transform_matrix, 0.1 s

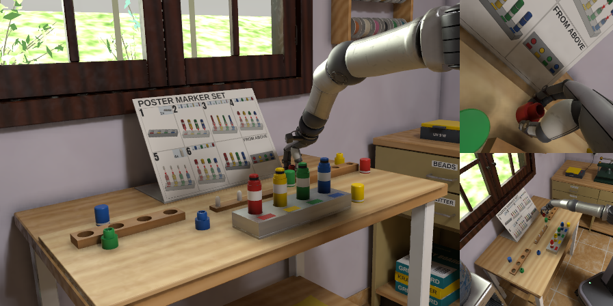R 279 -746 27, 0 0 -100, 41 -91 0, 24, tips 13 21 104, 20 58 105, 5 57 105, -8 34 51. Base. Camera 444 533 365, 2 -98 -21, -100 -1 -4
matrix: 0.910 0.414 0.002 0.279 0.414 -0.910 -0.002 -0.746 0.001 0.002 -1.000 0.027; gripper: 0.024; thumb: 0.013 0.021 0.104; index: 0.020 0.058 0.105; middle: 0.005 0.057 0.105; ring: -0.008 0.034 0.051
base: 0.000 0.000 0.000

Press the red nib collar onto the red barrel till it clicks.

matrix: 0.910 0.414 0.002 0.280 0.414 -0.910 -0.002 -0.745 0.001 0.002 -1.000 0.040; gripper: 0.009; thumb: 0.015 0.040 0.099; index: 0.019 0.046 0.102; middle: 0.005 0.049 0.102; ring: -0.008 0.034 0.049
